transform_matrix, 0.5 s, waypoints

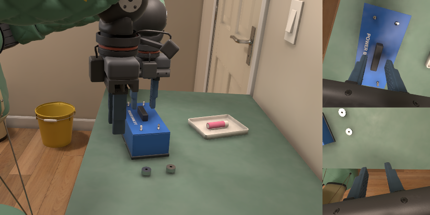R 689 -450 164, 0 0 -100, 39 -92 0, 33. L 699 -201 104, 0 0 -100, 92 39 0, 36. Camera 811 -984 416, -8 92 -38, 99 11 7
right matrix: 0.920 0.391 -0.001 0.689 0.391 -0.920 -0.003 -0.450 -0.002 0.002 -1.000 0.164; gripper: 0.033
left matrix: -0.393 0.920 -0.003 0.699 0.920 0.393 -0.002 -0.201 -0.001 -0.003 -1.000 0.104; gripper: 0.036

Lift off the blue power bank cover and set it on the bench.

right matrix: 0.920 0.391 -0.002 0.689 0.391 -0.920 -0.003 -0.450 -0.002 0.002 -1.000 0.164
left matrix: -0.393 0.920 -0.003 0.700 0.920 0.393 -0.002 -0.200 -0.001 -0.004 -1.000 0.082
